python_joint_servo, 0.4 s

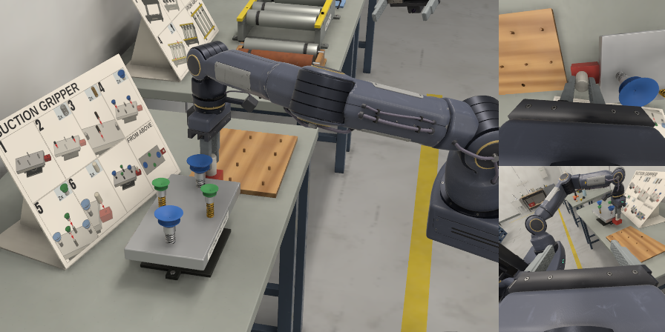R joints 18 17 4 102 48 89 69, 394 -135 320, -13 95 -27, 98 8 -20, 110. L joints 42 56 59 68 113 -83 -153, 572 361 106, 0 0 -100, -20 98 0, 25. Torso joints 523. Camera -351 1575 951, 49 -72 -49, -82 -57 1
right.servo_j([0.307, 0.302, 0.065, 1.782, 0.830, 1.561, 1.196])
right.gripper.move(0.110)
left.servo_j([0.732, 0.985, 1.032, 1.191, 1.978, -1.457, -2.674])
left.gripper.move(0.025)
torso.move(0.523)

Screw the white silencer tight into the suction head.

left.servo_j([0.734, 0.986, 1.034, 1.191, 1.977, -1.459, -2.694])
left.gripper.move(0.040)
